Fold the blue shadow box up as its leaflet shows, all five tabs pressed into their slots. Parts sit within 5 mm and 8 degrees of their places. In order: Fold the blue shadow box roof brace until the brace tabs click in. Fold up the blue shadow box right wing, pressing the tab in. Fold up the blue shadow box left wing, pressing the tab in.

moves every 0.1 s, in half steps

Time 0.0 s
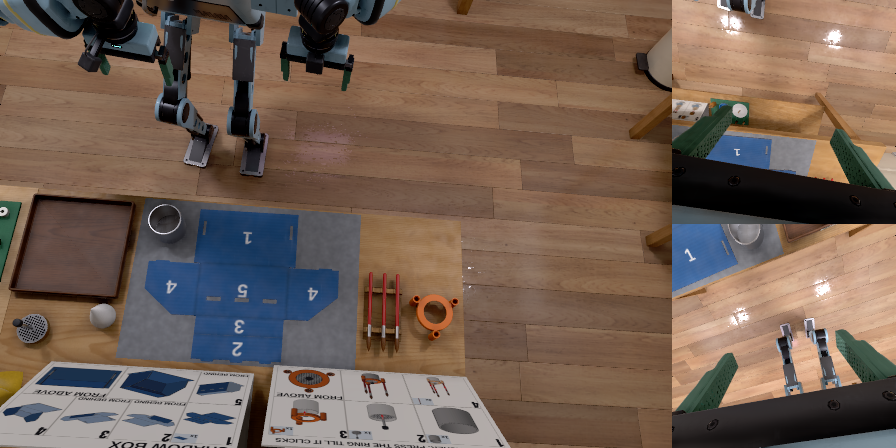C569 R427719407500600500401500515110e360696429 L511733419500600500599500485110e566691472

hold
R500494500 L500494500
R500480502e504492499 L500482500e502490499
R501464502498500500500e506480499 L500466502498500500500e502476499
R501452502e507466504 L500452500e502462500
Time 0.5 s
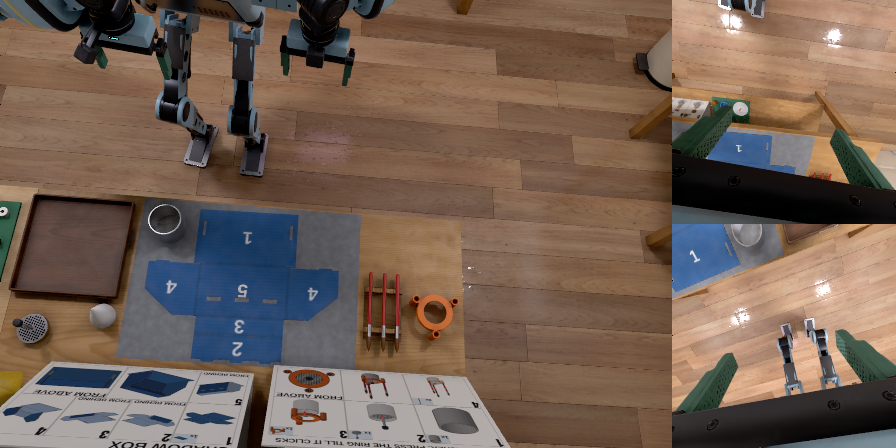C569 R427714407500600499401500515110e361694429 L511728419500600499599500485110e567688471

R500446502e509458506 L500446502e499456504
R500454500e506460508 L500454502e499456504
R500460500e504460507 L500460500e499456506
R500464500e502462509 L500464498e501458506
R500464500e502464509 L500464500e501460506
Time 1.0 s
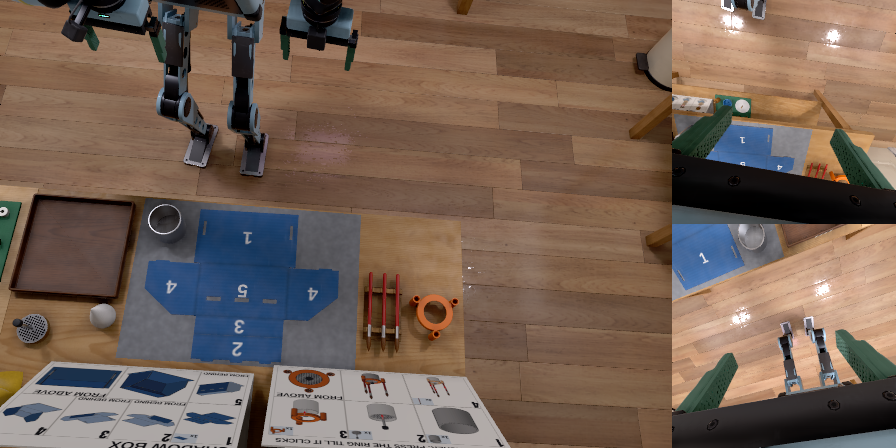C569 R427701408500600499401500515110e363683431 L511716419500600499599500485110e566676472

R500466500e503466507 L500466500e501460506
R500466500e502466509 L500466500e501458506
R500468498e502466509 L500468500e499454506
R499480498e500470508 L500478498e499454504
R499496496502500500500e499486504 L499494496502500500500e500470500
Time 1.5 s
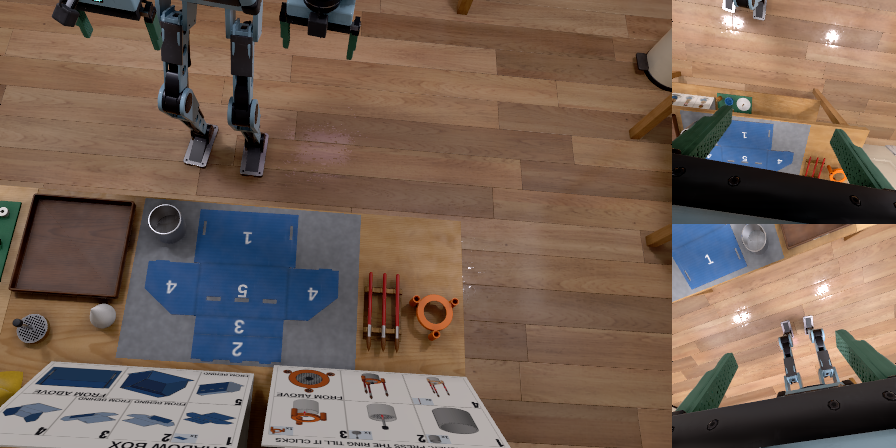C569 R427694408500600499401500515110e363674433 L512708419500600499599500485110e565665473

R499504496
hold
hold
hold
hold
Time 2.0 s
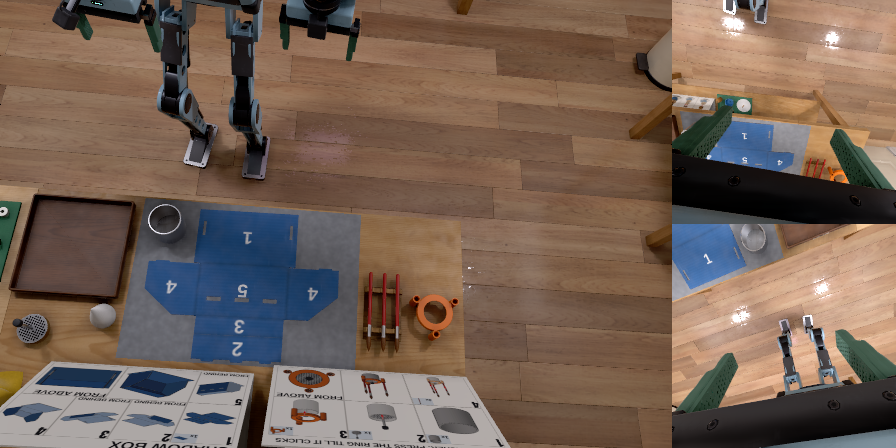C569 R427694407500600500401500515110e363674433 L511709419500600500599500485110e565663473

R500500500 B503502501
B509506502
B516512503
B522517505
B529521507
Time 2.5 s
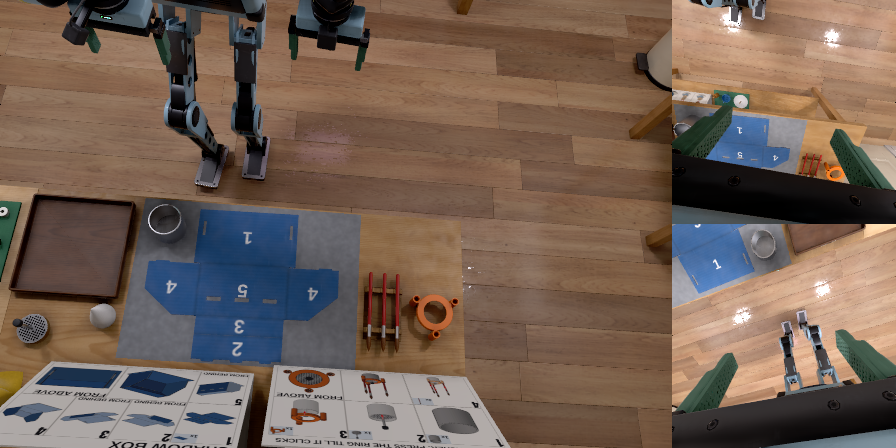C569 R433694399500600500401500514110e368674426 L517708412500600500599500486110e569663468

B534525508
L500500498 B539529509
B543532509
B546534510
B548536511
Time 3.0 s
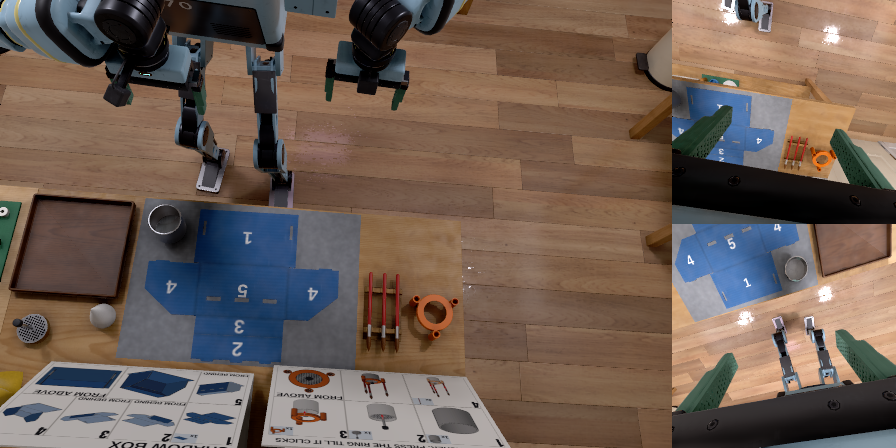C569 R451695374500600500401500510110e383674400 L534708390500600500599500490110e584663449

B550537512
B551538512
B550538511
B549537511
B546535510
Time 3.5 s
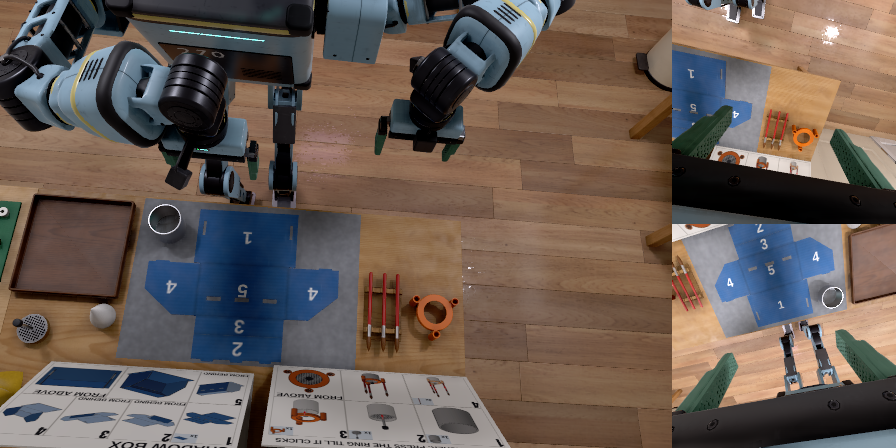C569 R473695345500600500400500506110e405674368 L556709364500600500600500494110e603663426

B543532510
B539529509
B535525508
B530522507
B524517505
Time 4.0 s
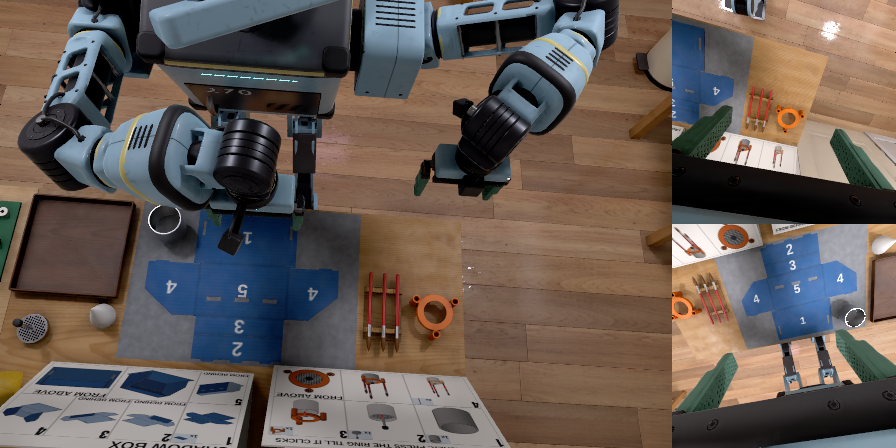C569 R490695325500600500400500503110e422674345 L572709347500600500600500497110e618663409

B517513504
B510508502
hold
hold
hold
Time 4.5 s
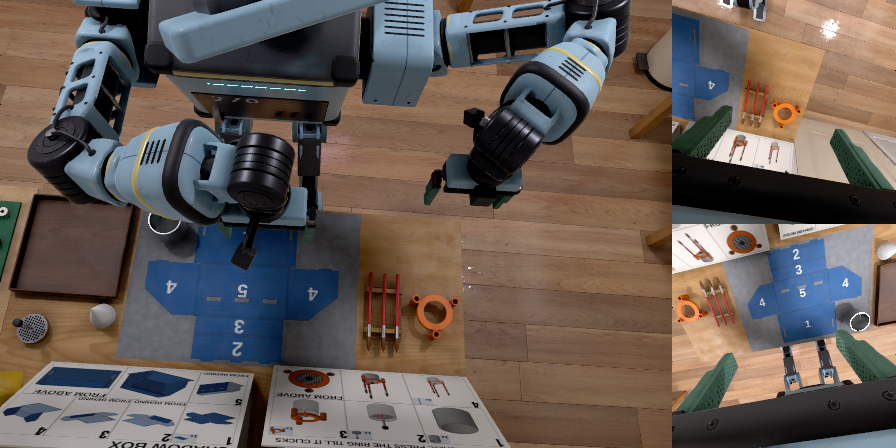C569 R493694322500600500400500502110e426674340 L575708344500600500600500498110e622663405

hold
hold
hold
hold
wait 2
L502502499500498502500
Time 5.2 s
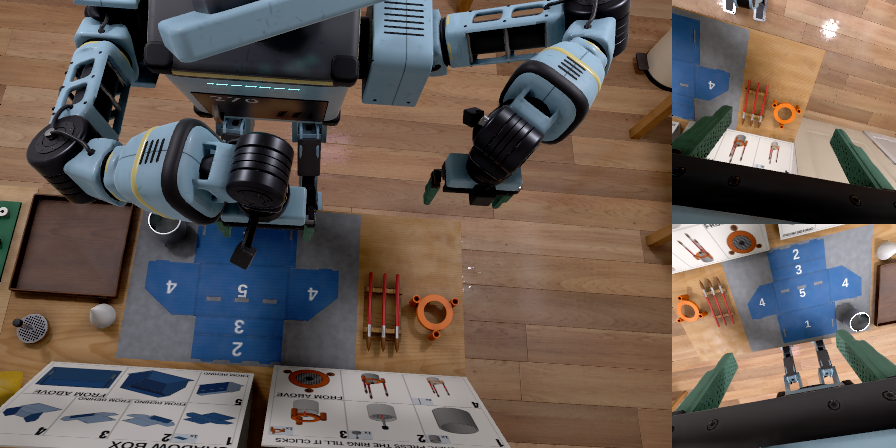C569 R493694322500600500400500502110e426674340 L575708344500600500600500498110e622663405

L505506497499494504500
L508512494499488506500
L511516490498482510500
L515524487497474514500e514530511
L518530484498470516500e517536514
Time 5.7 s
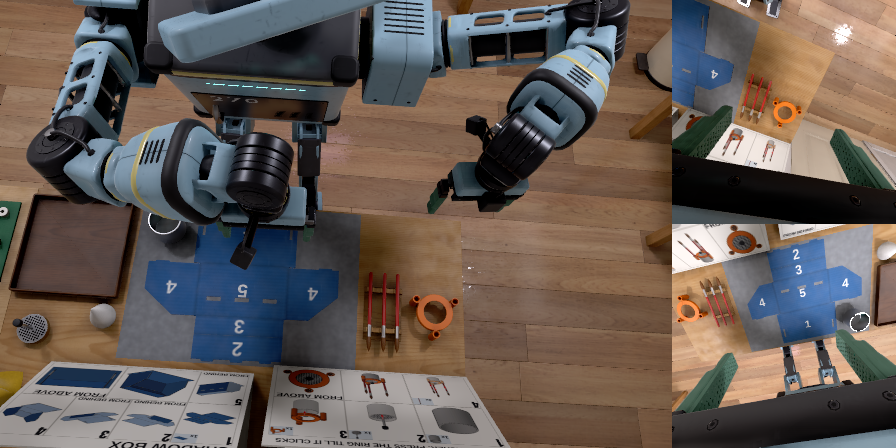C569 R493695322500600500400500502110e426674340 L577712342492600498599508512110e624669406

L517538479498466518500e519546508
L516546477499460522500e521558509
L512554474500458525500e521566509
L506560473502456527500e518572504
L499566469506454528500
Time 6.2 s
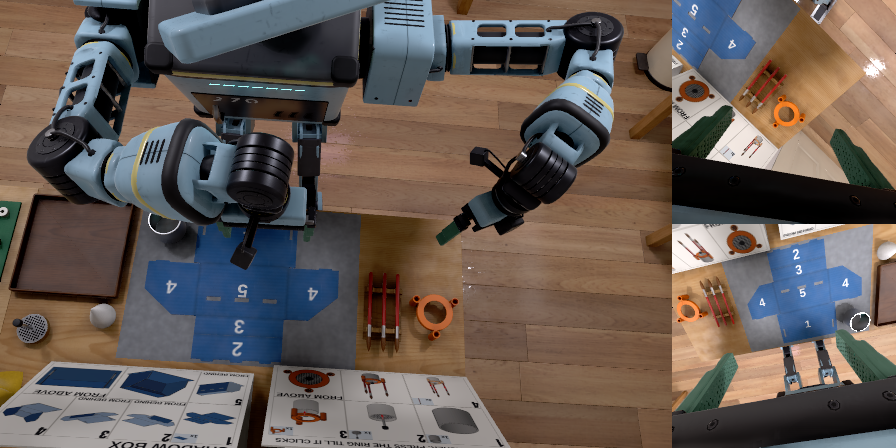C569 R493694322500600500400500502110e426674340 L581725335473596492584528547110e630685408

L489574467507454530500
L478580464511456531500
L463582463513458532500e499590479
L449586462517458531500e493580476
L435582462517462531500e485582466
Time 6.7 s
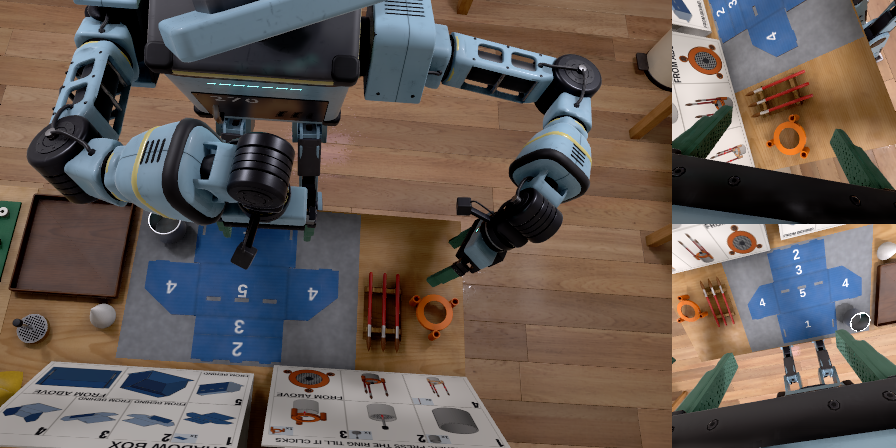C569 R493694322500600500400500502110e426674340 L573747326451586487547539579110e630709404

L418580464520468529500e479584458
L407574466522470528500e472578452
L396570470523474526500e467574449
L387562476523478524500e461566446
L381554483522482520500e457558445
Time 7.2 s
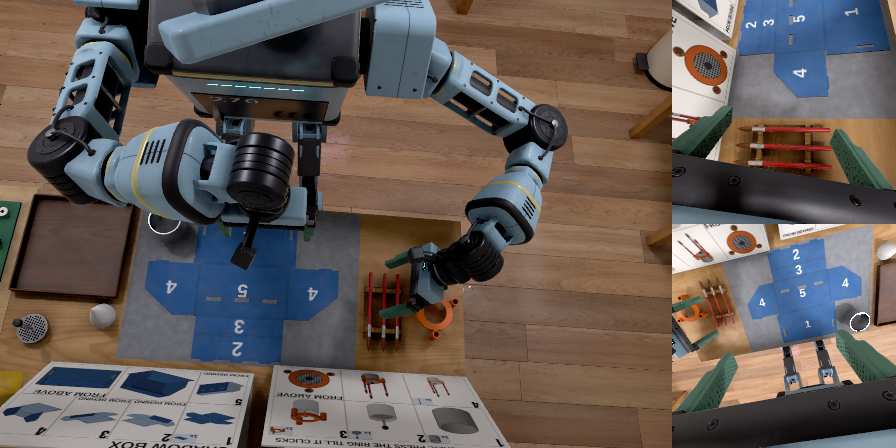C569 R493695322500600500400500502110e426674340 L547767317433574489515528595110e622731390

L381546489521486515500e453548444
L384540498520490513500e453542446
L387532502520492513500e453534448
L394526506518494510500e454528450
L404522508515496508500e457520455
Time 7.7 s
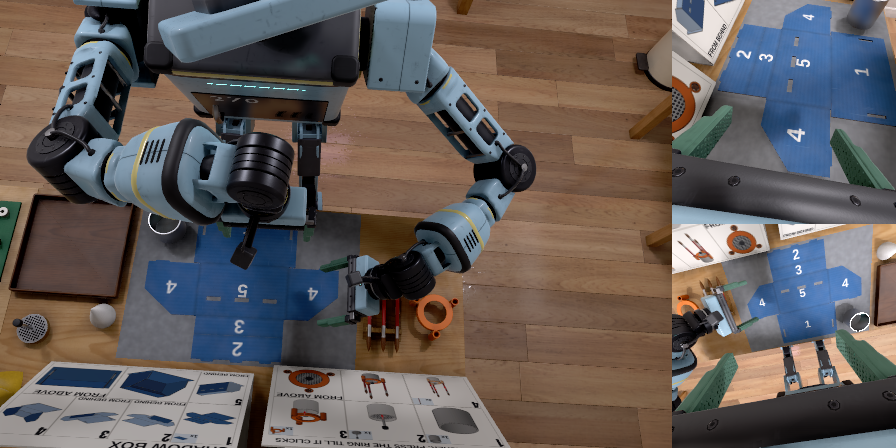C569 R493694322500600500400500502110e426674340 L516777316425567496504510599110e609742375

L415520513511498505500e460516460
L427512512509500504500e465510467
L442510513508500502500e469508472
L455506510506500501500e476504478
L469506509504500501500e485504484
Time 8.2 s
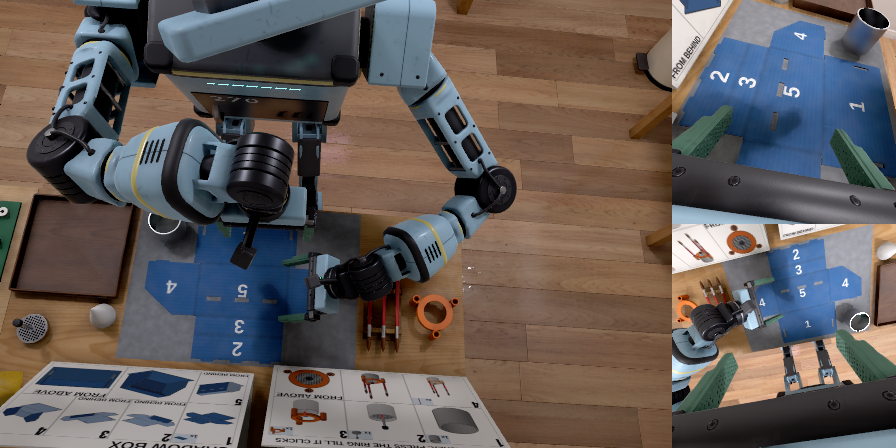C569 R493695322500600500400500502110e426674340 L497781320424564501503501600110e600745367

L483502504502500500500e492502492
hold
hold
hold
hold
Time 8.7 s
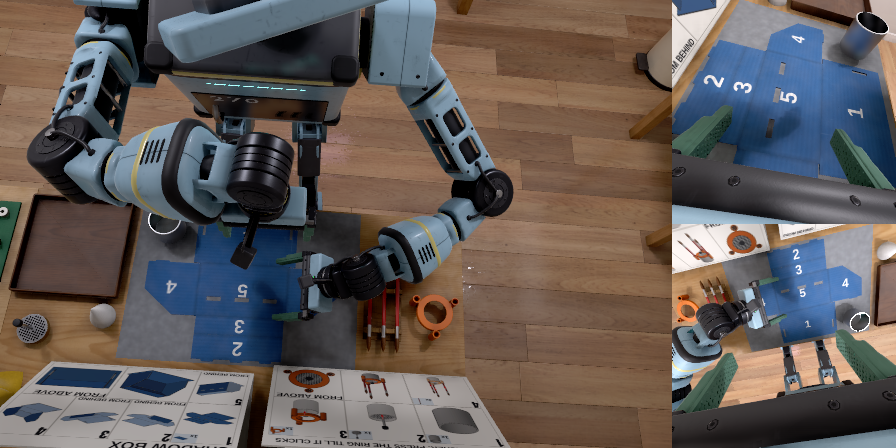C569 R493694322500600500400500502110e426674340 L495781320423564502503500600110e599745365

R497516493500500500460e492496500 L500500500
R494532488500500500460e482496500
R490542483500500500460e478500499
R490548479500500500460e475500500
R489554477500500500470e475498500
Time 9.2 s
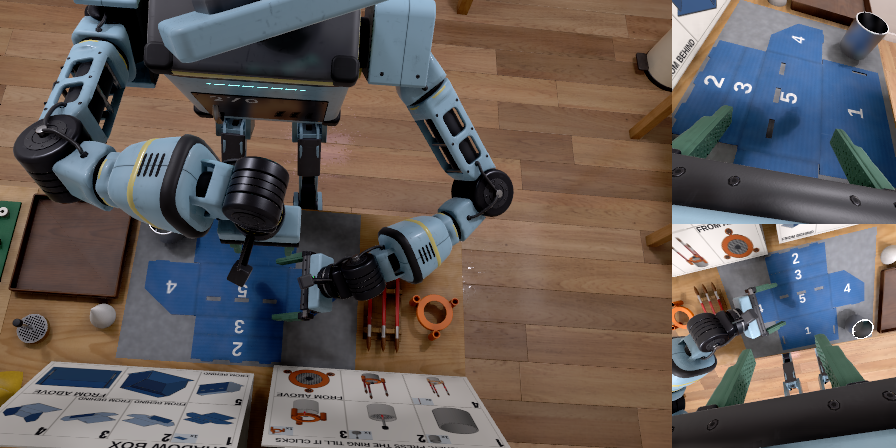C569 R491704318499600500400499502061e422673340 L495781320423564502503500600110e599745365

R487562476e473498502
R486566474e478506499
R486568472e481518495
R484576470e481532492
R485576468e484540490
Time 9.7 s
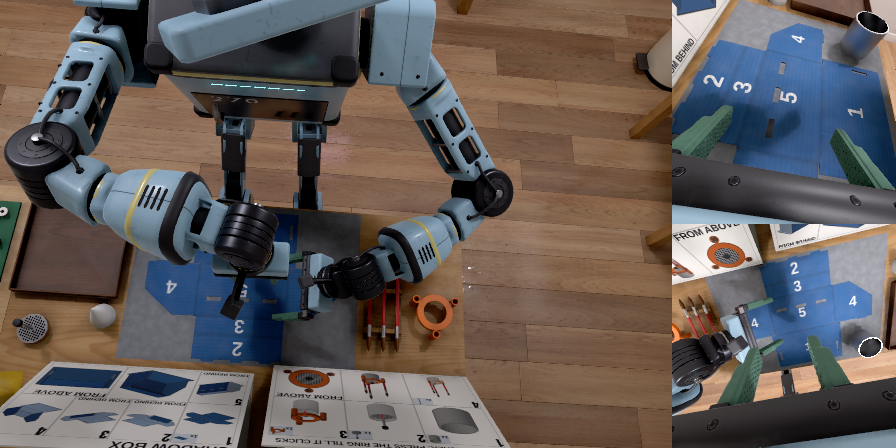C569 R487723310499600500400499502052e416677339 L495781320423564502503500600110e599745365

R485576466
R485580466
R483582465
R481584465
R481586465
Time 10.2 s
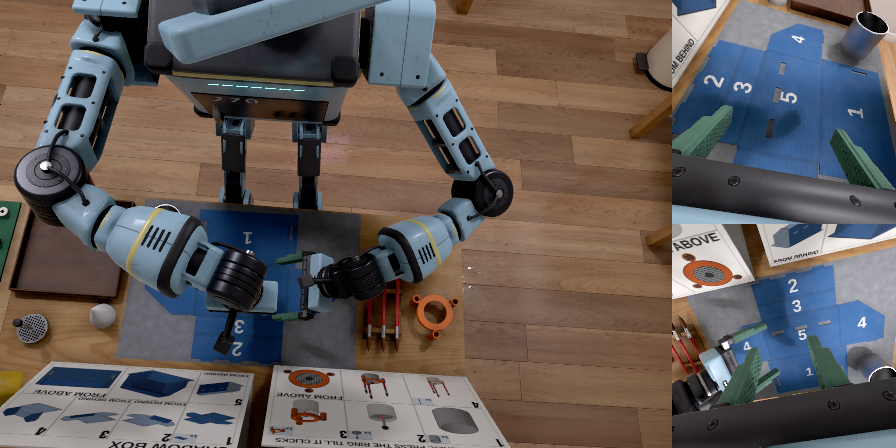C569 R483746301499600500400499502052e414689336 L495781320423564502503500600110e599745365

R483588465
R483586467
R485582468
R485578468
R486574470
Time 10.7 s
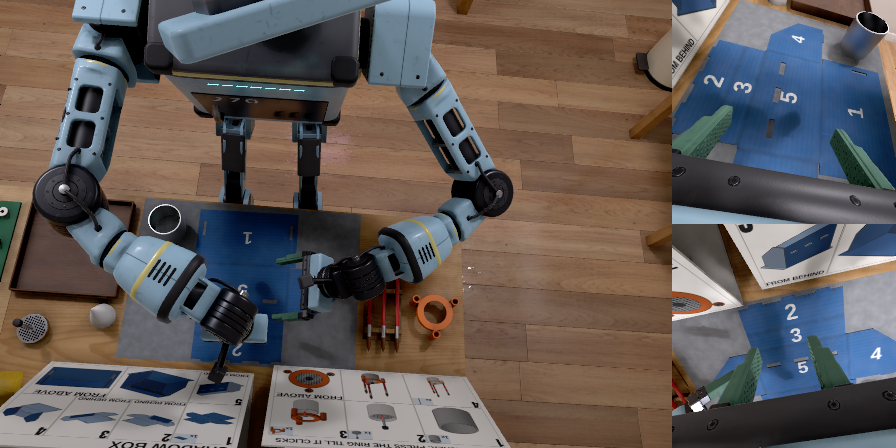C569 R478768292499600500400499502052e415702335 L495781320423564502503500600110e599745365

R488568473
R487564474
R487558474
R489552477
R492542482
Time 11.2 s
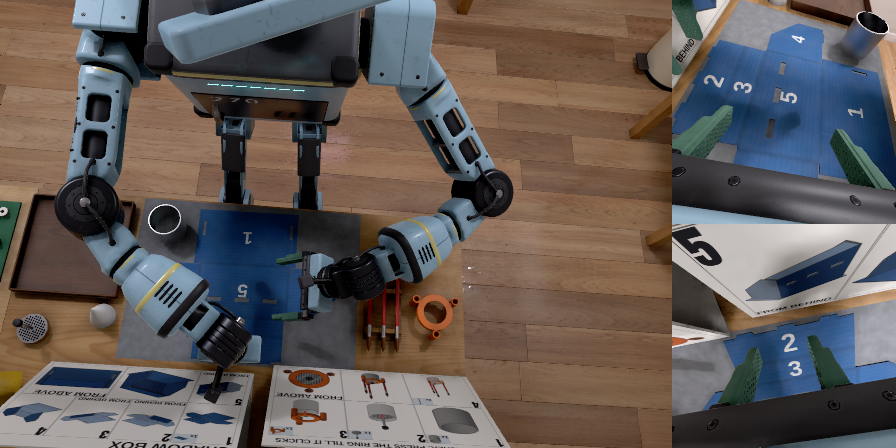C569 R475784285499600500400499502052e419712336 L495781320423564502503500600110e599745365

R495534486
R497520493
hold
hold
hold
R500502498 L498510500
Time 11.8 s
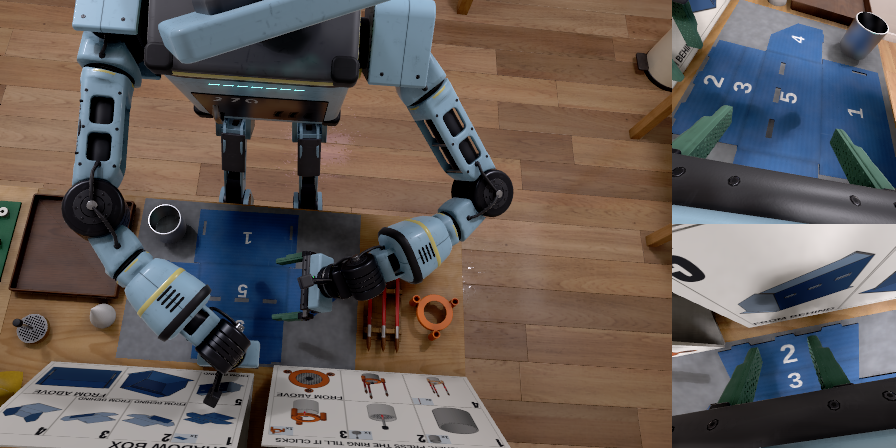C569 R474788284499600500400499502052e421715336 L495781320423564502503500600110e599745365

R503504497 L496522501
R503508497 L494530499
R500510498 L495532497
R499512498 L495536497
R499514496 L495536497
